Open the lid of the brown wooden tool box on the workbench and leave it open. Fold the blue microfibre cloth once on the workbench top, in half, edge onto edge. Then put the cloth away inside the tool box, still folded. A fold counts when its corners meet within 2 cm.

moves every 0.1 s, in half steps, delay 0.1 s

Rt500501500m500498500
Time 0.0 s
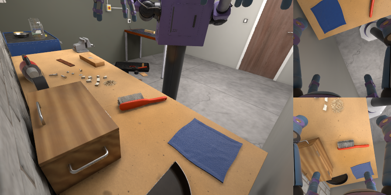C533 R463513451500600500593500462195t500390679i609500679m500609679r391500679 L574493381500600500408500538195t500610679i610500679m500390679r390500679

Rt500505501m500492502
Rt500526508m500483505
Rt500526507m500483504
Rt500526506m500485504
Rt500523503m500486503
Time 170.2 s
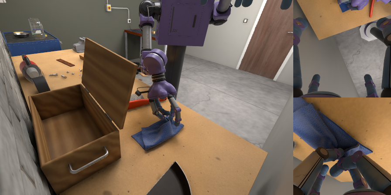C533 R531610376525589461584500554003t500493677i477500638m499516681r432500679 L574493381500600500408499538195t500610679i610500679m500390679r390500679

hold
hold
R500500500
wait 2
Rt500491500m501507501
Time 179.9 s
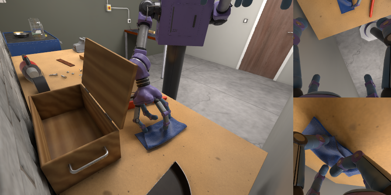C533 R517612371530588464575502566129t500446679i477500638m499595679r432500679 L574493381500600500408500538195t500610679i610500679m500390679r390500679

R546504496
R545500495
R538492496502504501500
R529480496502508501500
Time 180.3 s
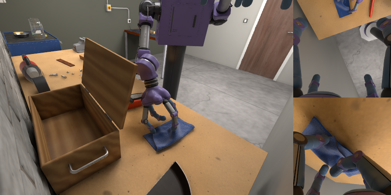C533 R526612370530588464575501566129t500446679i477500638m499595679r432500679 L574493381500600500408500538195t500610679i610500679m500390679r390500679

R515466496502512501500
R504458495504514500500
R498462490504520500500
R496470485504524502500
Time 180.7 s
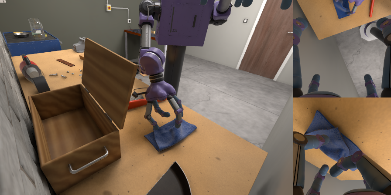C533 R528605369526589463581500558130t500446679i477500638m500595679r432500679 L574493381500600500408500538195t500610679i610500679m500390679r390500679

R494476484504526502500
R493478483505526503500
R493480483505524503500
R494482484504522502500
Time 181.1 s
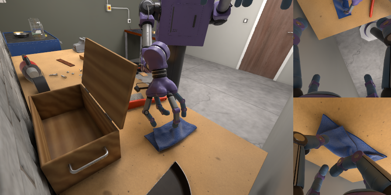C533 R527600366518591462591499542130t500446679i477500638m500595679r432500679 L574493381500600500408500538195t500610679i610500679m500390679r390500679

R494486488501518503500
R497490492501512503500
hold
hold
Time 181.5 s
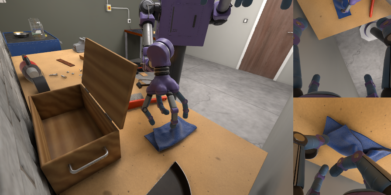C533 R526598364513591462595500531130t500446679i477500638m500595679r432500679 L574493381500600500408500538195t500610679i610500679m500390679r390500679

hold
Rt500507500m500490501
Rm500483502
Rm500488503
Rm500494503
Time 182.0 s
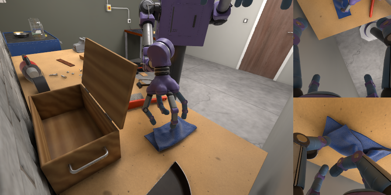C533 R526598364513591462595500531112t500452679i477500638m500584680r432500679 L574493381500600500408500538195t500610679i610500679m500390679r390500679

Rm500494503
Rm500494503
Rm500494503
Rm500493503
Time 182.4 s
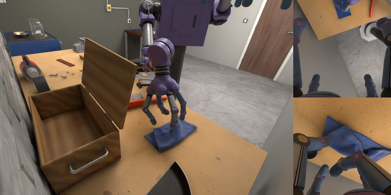C533 R526598364513591461595500531105t500452679i477500638m500577684r432500679 L574493381500600500408500538195t500610679i610500679m500390679r390500679

Rm500493503
Rm500493502
Rm500492502
Rm500490501
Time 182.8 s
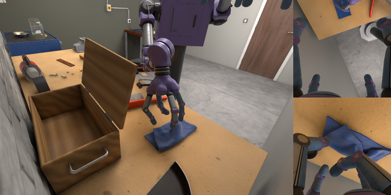C533 R526598364513591462595500531098t500452679i477500638m500570687r432500679 L574493381500600500408500538195t500610679i610500679m500390679r390500679

Rm500490501
R498504499500502500500m500489500
R496510500498506499500m500489500
R493520501497512501500m500488500
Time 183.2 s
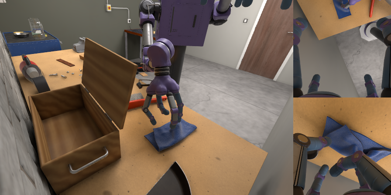C533 R526598364512591461595500530086t500452679i477500638m500558688r432500679 L574493381500600500408500538195t500610679i610500679m500390679r390500679

R491528500497516501500m500489500
R491532500496518503500m500488499
R491534500495518502500m500488499
R493534501496516500500m500487498
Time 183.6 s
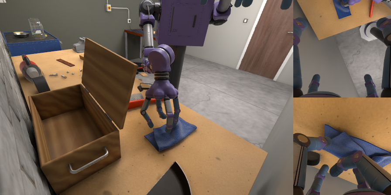C533 R524604363507591458598501519072t500452679i477500638m500544688r432500679 L574493381500600500408500538195t500610679i610500679m500390679r390500679

R495532502497510501500m500488498
R497528501m500487497
R500526500500502500500m500488497
R498520499m500488497
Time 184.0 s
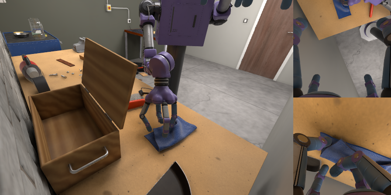C533 R523610364504590457599502513057t500452679i477500638m500530685r432500679 L574493381500600500408500538195t500610679i610500679m500390679r390500679

Rm501488497
Rm502489496
Rm503489496
hold
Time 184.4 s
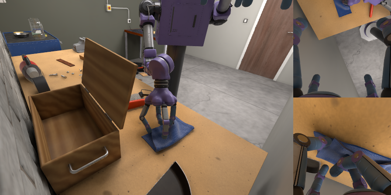C533 R523612363504590456599501512044t500452679i477500638m498516681r432500679 L574493381500600500408500538195t500610679i610500679m500390679r390500679

hold
Rt500510500
Rt500509504
Rt500510503
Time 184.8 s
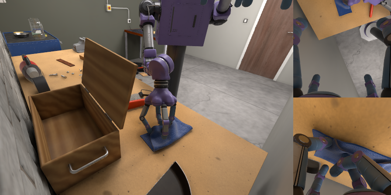C533 R522612364504590456599502512033t500457679i477500638m499511679r432500679 L574493381500600500408500538195t500610679i610500679m500390679r390500679

Rt500510502
Rt500511501
Rt500512500
Rt500514498
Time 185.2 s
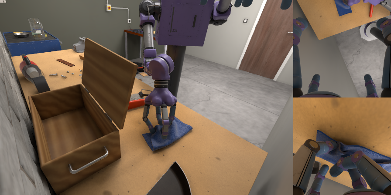C533 R522612364504590456599502512021t500470683i477500638m499510679r432500679 L574493381500600500408500538195t500610679i610500679m500390679r390500679

Rt500517495
Rt500518494
Rt500518493
hold
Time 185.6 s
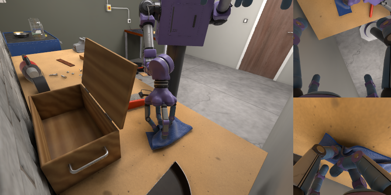C533 R522612364504590456599502512007t500485680i477500638m499512680r432500679 L574493381500600500408500538195t500610679i610500679m500390679r390500679

hold
hold
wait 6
R501494498500498500500
R500486496
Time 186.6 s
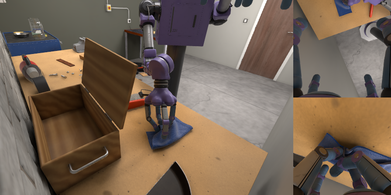C533 R522612364504590456599502513005t500490679i477500638m499515681r432500679 L574493381500600500408500538195t500610679i610500679m500390679r390500679

R499476493501498498500t500509495
R500472491501496498500
R499474493499496497500
R501480494
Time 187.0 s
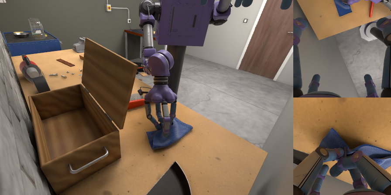C533 R522607362506590457599501515004t500493677i477500638m500517682r432500679 L574493381500600500408500538195t500610679i610500679m500390679r390500679

R502486496
R501494498
hold
hold
hold
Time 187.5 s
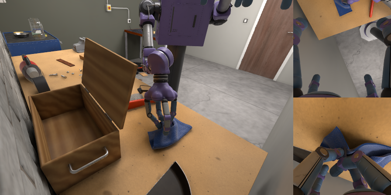C533 R522605362507590456599500515004t500493677i477500638m500517682r432500679 L574493381500600500408500538195t500610679i610500679m500390679r390500679

R503510504
R504520506
R504526506501502498500
R501526507501504498500
R497524507501504498500
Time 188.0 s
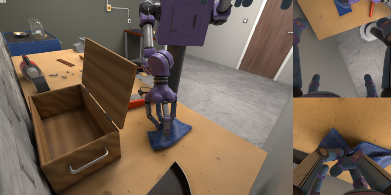C533 R523608362507590457599500515004t500493677i477500638m500517682r432500679 L574493381500600500408500538195t500610679i610500679m500390679r390500679

R495520506499504497500
R496512503
hold
hold
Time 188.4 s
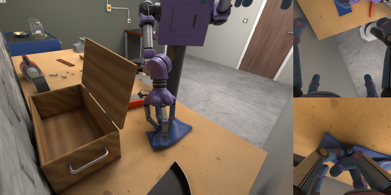C533 R522612364507590456599498512004t500493677i477500638m500517682r432500679 L574493381500600500408499538195t500610679i610500679m500390679r390500679

hold
Rt500491500
R500504500502500501500
Rt500491500
Rt500490499
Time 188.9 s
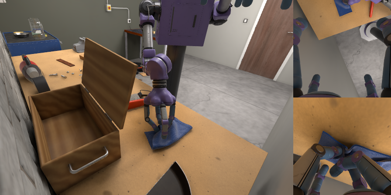C533 R522612364507590456599498512008t500485677i477500638m499513681r432500679 L574493381500600500408500538195t500610679i610500679m500390679r390500679

Rt500490499
Rt500490499
Rt500486501
Rt500484502
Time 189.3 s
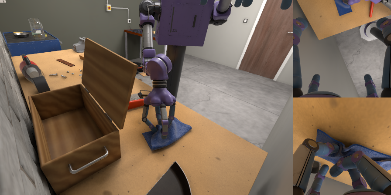C533 R522612364507590457599498512018t500474676i477500638m499511679r432500679 L574493381500600500408500538195t500610679i610500679m500390679r390500679

Rt500483503
Rt500487502
hold
hold
